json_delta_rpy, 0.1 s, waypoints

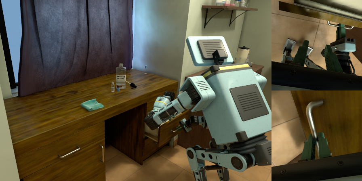R 497 11 397, 66 24 -71, 66 24 71, 10. L 436 144 574, -1 -22 -97, 35 -91 21, 36. Base. Camera -803 1140 1399, 83 -43 -36, -45 -89 4

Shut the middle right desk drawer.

{"right": {"position": {"x": 29.7, "y": 9.0, "z": -2.0}, "rotation": {"roll": 0.2, "pitch": 0.0, "yaw": -0.3}, "grip": 0.00}, "left": {"position": {"x": 0.6, "y": 0.2, "z": -0.5}}, "base": {"forward": 0.3, "left": 0.0, "turn_left": 0.0}}
